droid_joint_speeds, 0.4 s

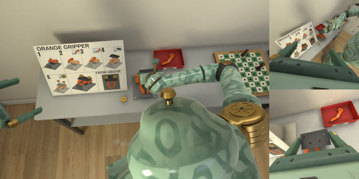R joints 51 41 -81 117 47 -111 -47, 464 -207 113, 60 -24 -76, -37 -93 0, 95. L joints 52 72 -17 113 -87 91 -68, 423 267 466, 27 -77 -57, -96 -24 -13, 110. Torso joints 382. Base. Camera 97 67 993, 34 -17 -93, -47 -88 -1

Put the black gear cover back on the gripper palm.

[0.01, -0.19, 0.02, -0.23, 0.01, -0.02, 0.03, 0.24, 0.00, 0.00, 0.00, 0.00, 0.00, 0.00, 0.00, 0.00, 0.000, 0.000, 0.000, 0.000]
